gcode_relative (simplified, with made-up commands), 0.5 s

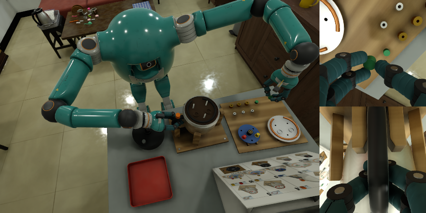R 484 98 131, 1 84 -54, -100 1 0, 0, tips 0 14 137, 12 -3 141, -12 -6 141. L 455 525 135, -1 0 -100, -85 -53 1, 6, tips 0 11 145, 12 -14 146, -12 -10 146. Base. Camera 798 20 784, -54 1 -84, 19 97 -11

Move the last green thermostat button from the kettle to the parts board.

T2 G91 G1 X-0.5 Y0.4 Z-97.2 A0.2 B-0.1 C1.1 S0.0
